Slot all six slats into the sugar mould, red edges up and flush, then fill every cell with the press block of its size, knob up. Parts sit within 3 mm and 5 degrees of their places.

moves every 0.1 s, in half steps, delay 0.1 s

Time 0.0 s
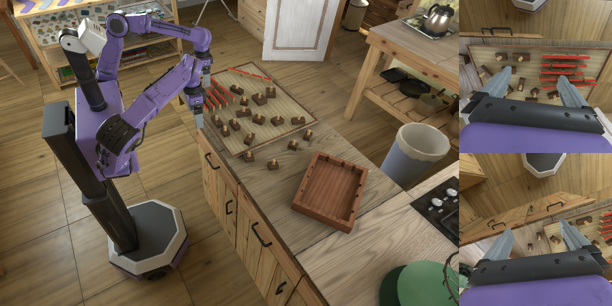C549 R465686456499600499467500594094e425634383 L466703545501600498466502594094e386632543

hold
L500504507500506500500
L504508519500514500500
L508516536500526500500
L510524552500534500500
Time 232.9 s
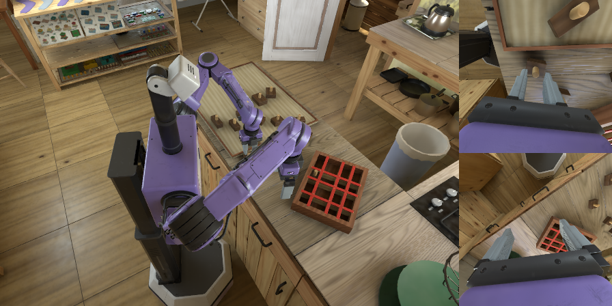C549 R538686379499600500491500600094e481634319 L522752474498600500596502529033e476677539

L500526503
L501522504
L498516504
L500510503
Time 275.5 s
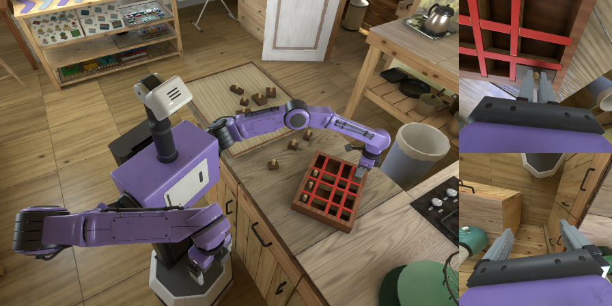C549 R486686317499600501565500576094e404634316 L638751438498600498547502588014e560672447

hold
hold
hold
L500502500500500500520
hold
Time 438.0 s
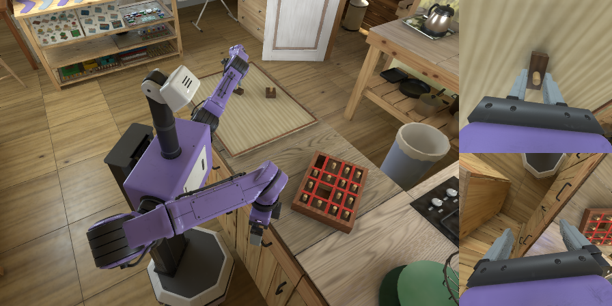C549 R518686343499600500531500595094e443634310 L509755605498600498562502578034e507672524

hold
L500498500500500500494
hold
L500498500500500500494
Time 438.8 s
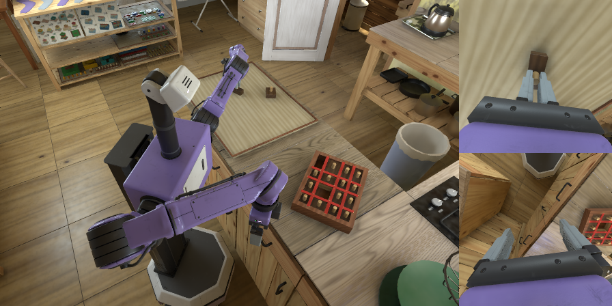C549 R518686343499600500531500595094e443634310 L509755605498600498562503578014e507672524

L500500500
L500500500500500500495
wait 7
L500476500
L501448502
L502412503
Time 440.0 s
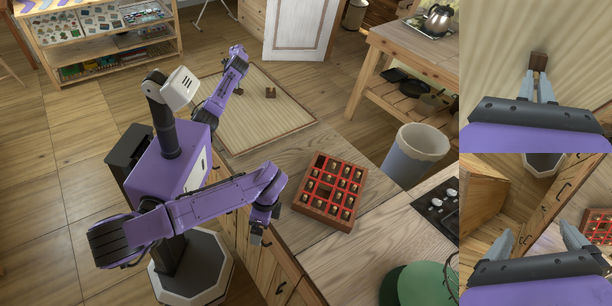C549 R518686343499600500531500595094e443634310 L509754605498600498562503578014e507672524

L504394499
L517396478500508500500
L531416451498514501500e524442451
L548450422498522501500e543438430
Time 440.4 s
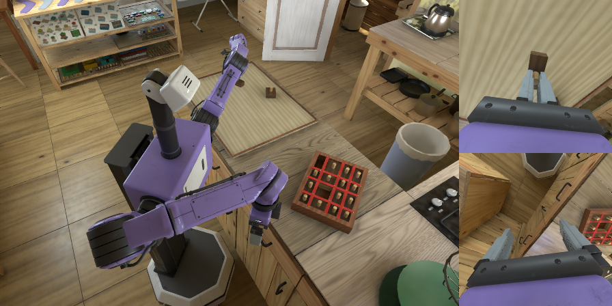C549 R518686343499600500531500595094e443634310 L510738605499600499563502578014e506665521

L560476401498526501500e553440416
L569496390498530501500e550444408
L571502386498530501500e544452407
L571504386497530500500e537460407
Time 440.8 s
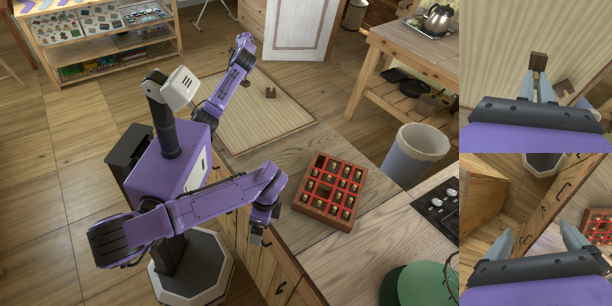C549 R518686343499600500531500595094e443634310 L519731590498600499573502568014e514654507

L569504387497530500500e531466409
L569502387497530500500e527470410
L568502388498530501500
L569500390498532501500
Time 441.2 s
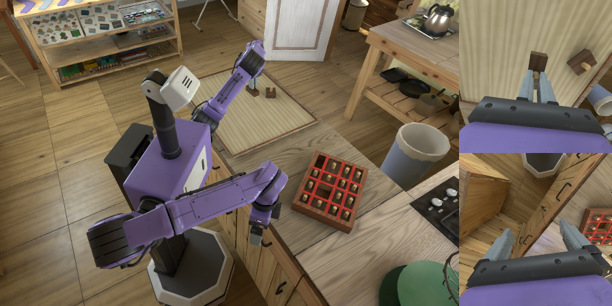C549 R518686343499600500531500595094e443634310 L531732571498600499584502554014e520648491

L569500390498532501500
L569500390500530500500e507482417
L568500388499530498500e504486416
L568500385499530498500e502490417
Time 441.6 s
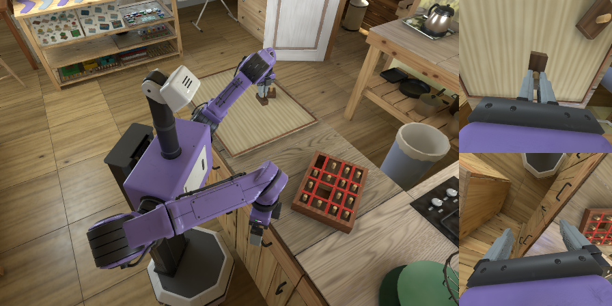C549 R518686343499600500531500595094e443634310 L543732553497600500593503537014e522644476

L570500384498530501500e498494421
L571500386498530501500e497496426
L571502386498530501500e494500430
L570502388497530500500e494502436
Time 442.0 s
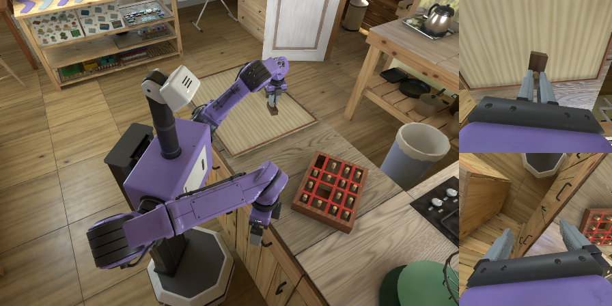C549 R518686343499600500531500595094e443634310 L556732533497600500598503521014e522642461

L570504388497530500500
L572500387500530500500
L572498385500530500500
L571498386500530500500e496510449
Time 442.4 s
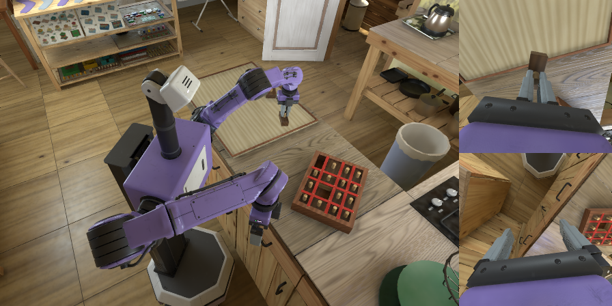C549 R518686343499600500531500595094e443634310 L568732514497600500600503503014e521643451

L569502390499530498500e497514455
L565502392497530500500e501516460
L567502394497530500500
L569498394500530500500
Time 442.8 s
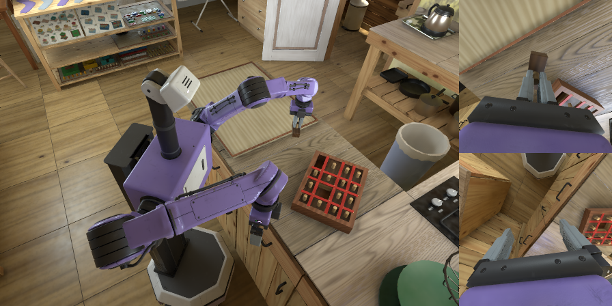C549 R518686343499600500531500595094e443634310 L580732494497600501599503485014e520645442

L571498393500530500500
L571498393499530498500
L568502395499530498500e515516497
L566514399499528498500e520524498
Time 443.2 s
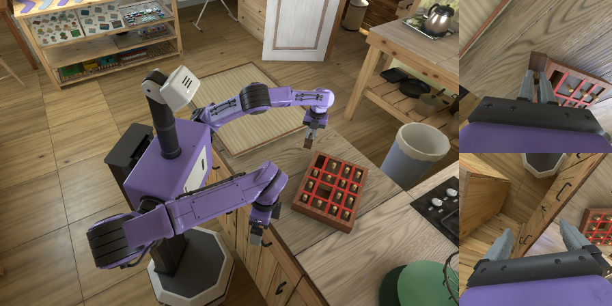C549 R518686343499600500531500595094e443634310 L593732476497600502594503467014e521648438

L558526409499526498500e525532494
L539542438e526534491
L520548469e520526493
L504538492499502498500e512516496
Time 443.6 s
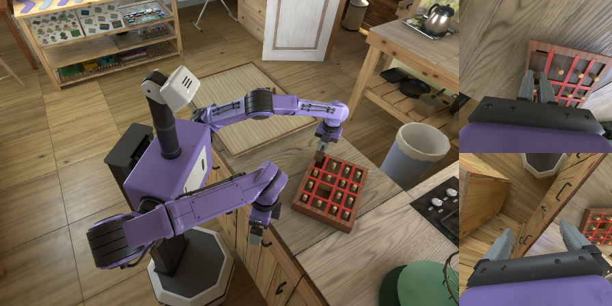C549 R518686343499600500531500595094e442634310 L603735460497600502588503453014e525653437

hold
hold
hold
hold
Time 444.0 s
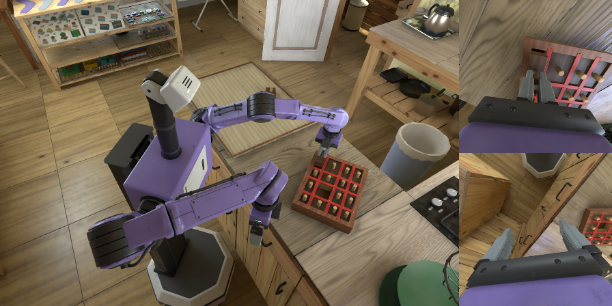C549 R518686343499600500531500595094e443634310 L604740459498600501588502452014e526655436

hold
hold
hold
hold
hold
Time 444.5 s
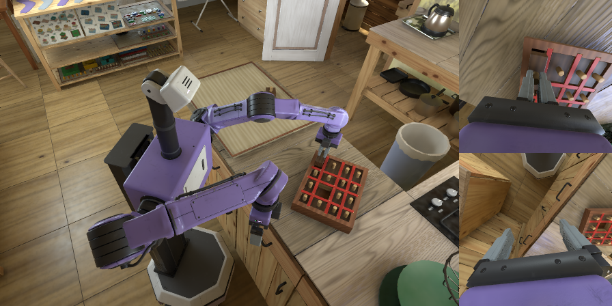C549 R518686343499600500531500595094e443634310 L604740459498600501588502452014e526655436

L500502500
L502504499
L502508499
L503510500
L503512500
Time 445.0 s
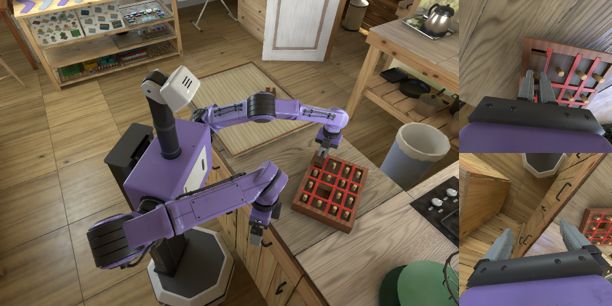C549 R518686343499600500531500595094e443634310 L604741459498600501588502452014e527655436

L503512500
L502512499
L500512500
L500510500
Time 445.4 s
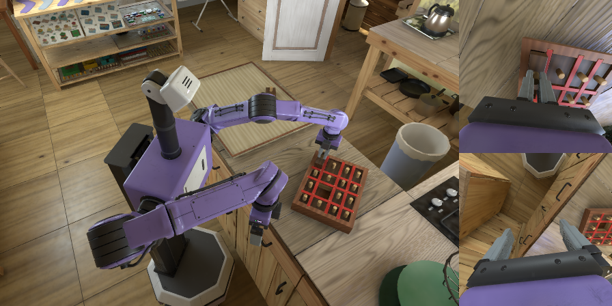C549 R518686343499600500531500595094e443634310 L604743459498600501588502452014e528656437

L500508500
hold
hold
hold
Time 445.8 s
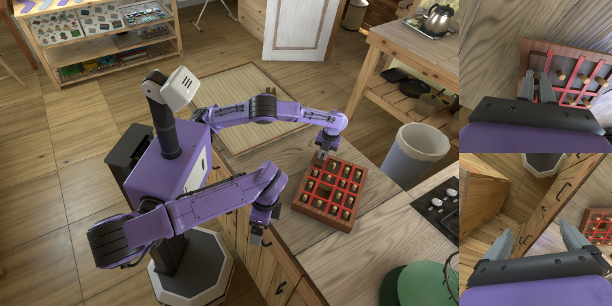C549 R518686343499600500531500595094e443634310 L604745459498600501588502452014e528657437

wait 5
L498504501
L498508501
L498514501
L498516501
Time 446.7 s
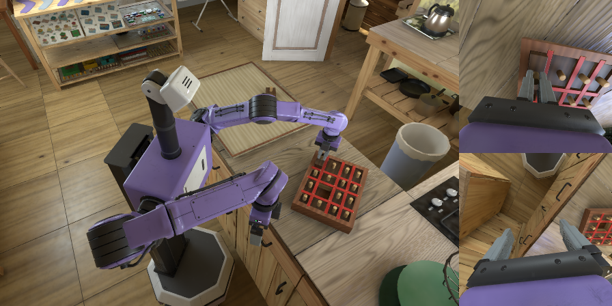C549 R518686343499600500531500595094e443634310 L604745459498600501588502452014e528657436

L498520501
L498520501
L498522501
L500520500
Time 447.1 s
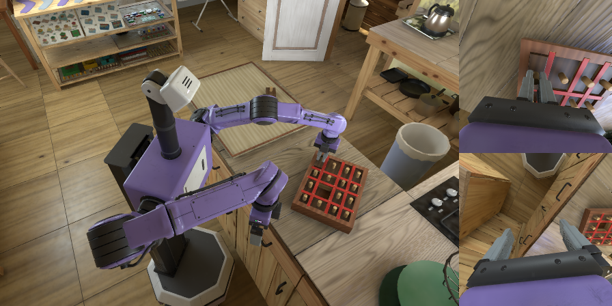C549 R518686343499600500531500595094e443634310 L604749459498600501588502452014e529658437

L500518500
L500512500
hold
hold
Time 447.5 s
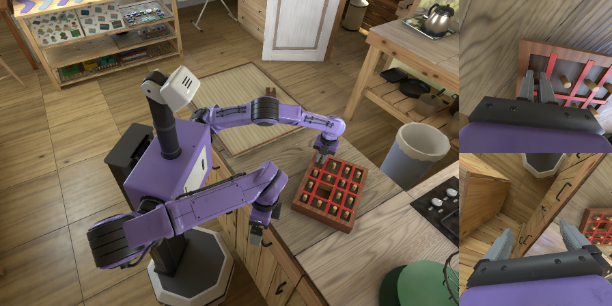C549 R518686343499600500531500595094e442634310 L604752459498600501588502452014e530660437

hold
L500500500500500500520
hold
hold
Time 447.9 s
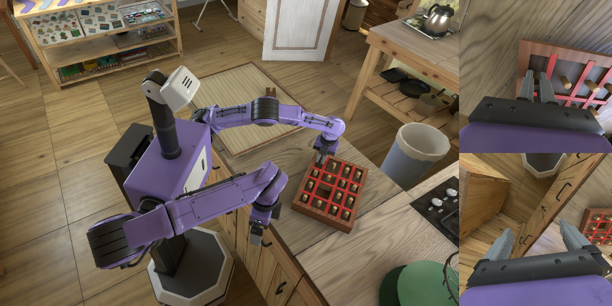C549 R518686343499600500531500595094e443634310 L604752459498600501588502452028e530660437

hold
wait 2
L500474503
L500448507500498500500e487480499
L493428525500488500500e483470504
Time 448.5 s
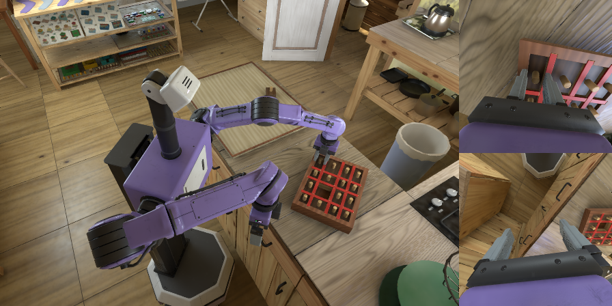C549 R518686343499600500531500595094e443634310 L604752459498600501588502452034e530660437

L483428542498476501500
L477448561497464502500
L475472572497458502500
L475494579497454502500
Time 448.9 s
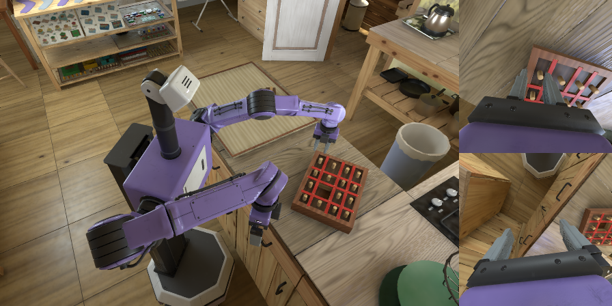C549 R518686343499600500531500595094e443634310 L601739467498600500594502466034e527654439

L476502581498454501500
L475504579498452501500e507496524
L474502577498454501500e506498523
L474500577497452500500e507498527
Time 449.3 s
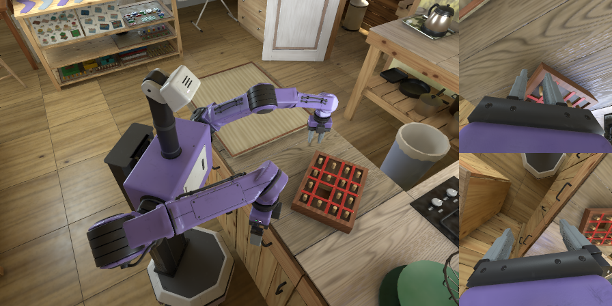C549 R518686343499600500531500595094e443634310 L597739481497600497600503493034e527652444

L475498579497454500500e508498531
L475498579497454500500
L475498579497454500500
L472498579497452500500
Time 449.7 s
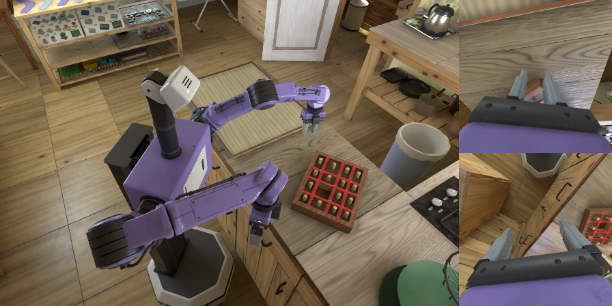C549 R518686343499600500531500595094e443634310 L592739494498600495598503521034e528651449

L471500580497452500500
L471500580497452500500
L475500582499454498500e508504536
L478498582499454498500e509508537
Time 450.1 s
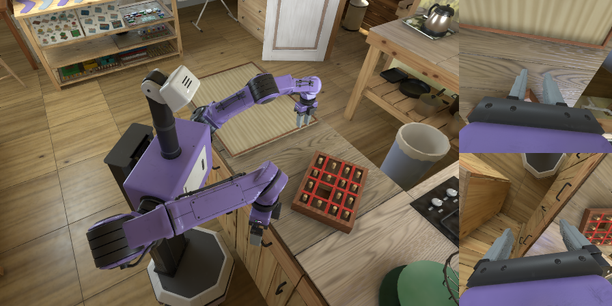C549 R518686343499600500531500595094e443634310 L586739508501600493588503548034e529650456

L479500584499454498500
L478500582499454498500
L475498582499454498500
L475498582499452498500
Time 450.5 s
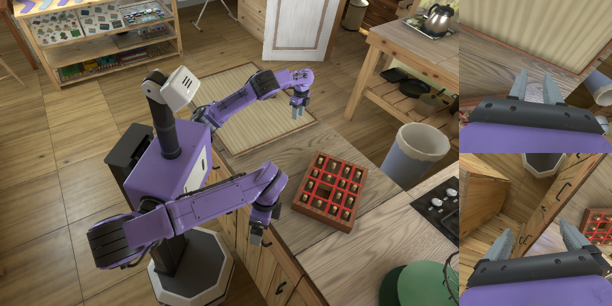C549 R518686343499600500531500595094e442634310 L583739520503600492574503568034e531651463

L475498582499452498500
L476498583499452498500e507514544
L478498582500454497500
L476500581500454497500
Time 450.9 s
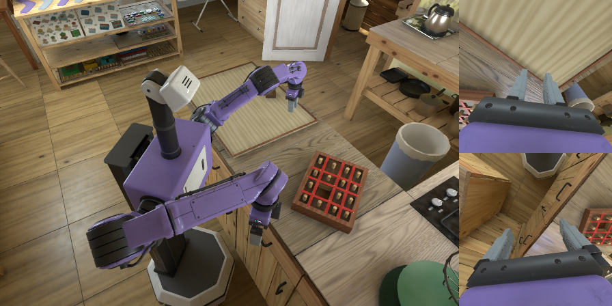C549 R518686343499600500531500595094e442634310 L578739536507599493548503588034e531653471

L476502581500454497500
L474500580500454497500
L474500580499452496500
L474498580499452496500
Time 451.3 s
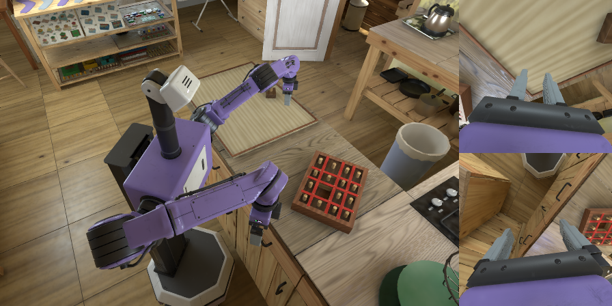C549 R518686343499600500531500595094e443634310 L573739549510599495523503597034e531655480

L475498582500452497500e496522547
L473498583500454497500e498526546
L472500581500454497500
L473502583502454496500
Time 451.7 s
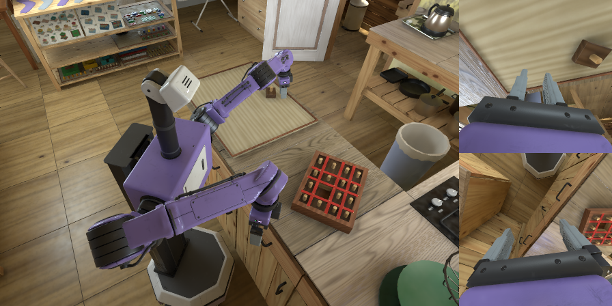C549 R518686343499600500531500595094e443634310 L570739561513599497497503600034e531659488

L473502583502454496500
L476500583503454498500
L476500581503452498500
L476500581503452498500
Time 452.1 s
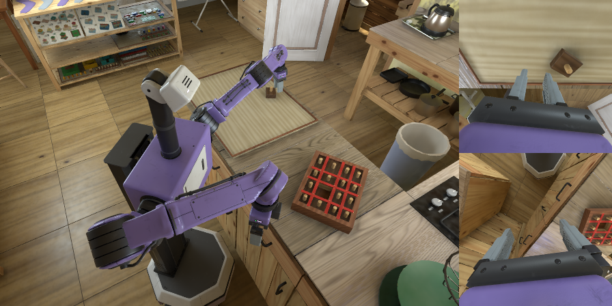C549 R518686343499600500531500595094e443634310 L565739576515599502467503594034e529663498

L474502580502452496500
L472510581502454496500
L472520579502456496500
L482538557502470499500
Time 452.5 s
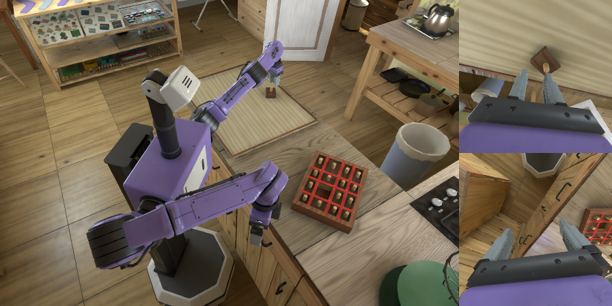C549 R518686343499600500531500595094e443634310 L561740590515599507442503581034e525669507

L490548531502484499500
L497538510502494499500
hold
hold
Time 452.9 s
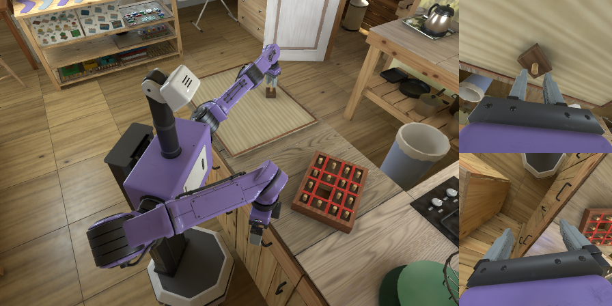C549 R518686343499600500531500595094e443634310 L559747595514599509433503574034e523677514

hold
L500500500
hold
hold
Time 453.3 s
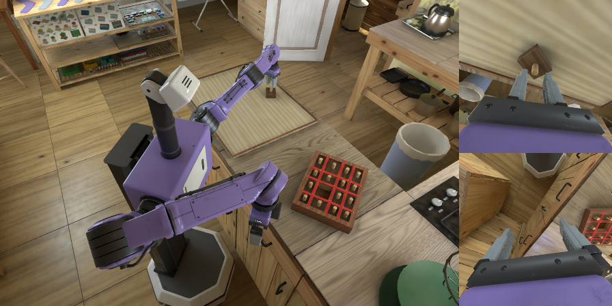C549 R518686343499600500531500595094e443634310 L559747595515598510433503574034e523676513

hold
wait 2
L500506500
L503512500e504512499
L503520500e507518500
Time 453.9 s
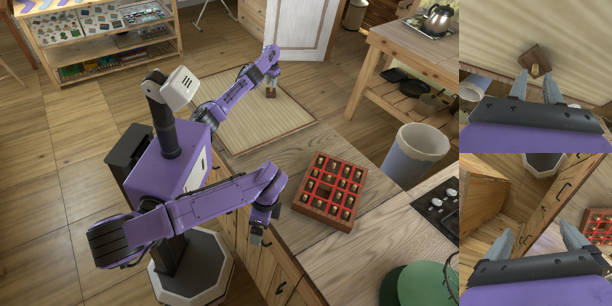C549 R518686343499600500531500595094e443634310 L559747595515598510433503574034e523677513

L503524500e506518501
L502528499
L502528499
L500524500
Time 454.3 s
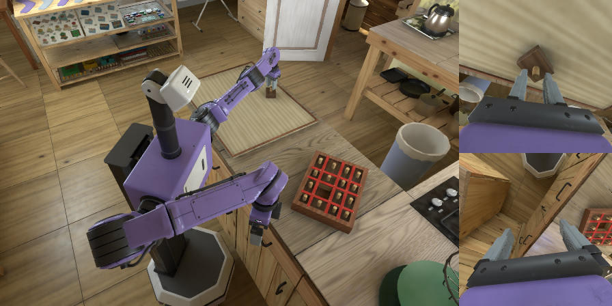C549 R518686343499600500531500595094e443634310 L560751595515598510433503574034e524680514

L500518500
hold
L500504500
hold
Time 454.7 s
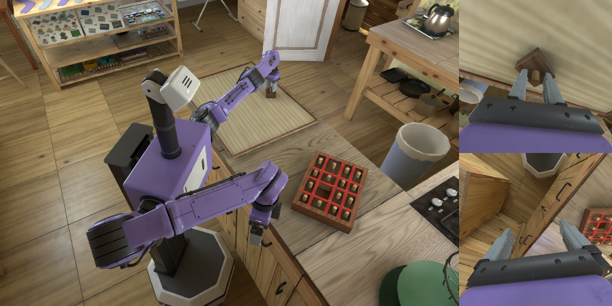C549 R518686343499600500531500595094e443634310 L560755595515598510433503574034e524681514

hold
hold
L500500500500500500494
hold
L500500500500500500494
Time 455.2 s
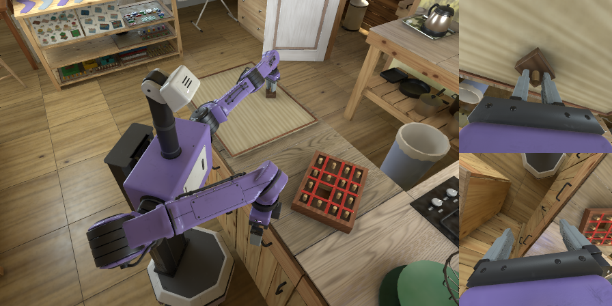C549 R518686343499600500531500595094e443634310 L560755595515598510433503574028e524681514

hold
L500498500500500500494
hold
L500500500500500500495
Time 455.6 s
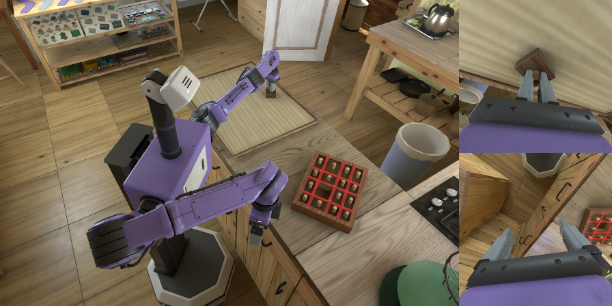C549 R518686343499600500531500595094e443634310 L560755595515598510433503574015e524681514

L500500500
hold
hold
L500500500500500500495
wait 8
Le490490507
Le481482511
Le474478516
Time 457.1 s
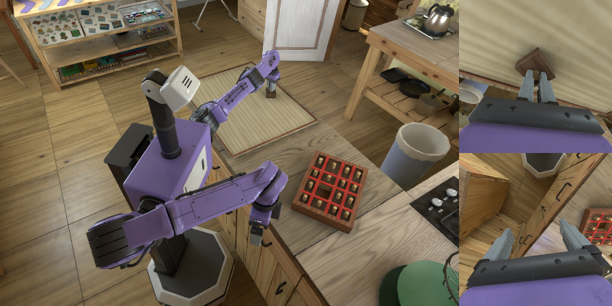C549 R518686343499600500531500595094e443634310 L560755595515598510433503574014e524681514

Le473480517
L500494500e474480516
L500472500e480476507
L502444499
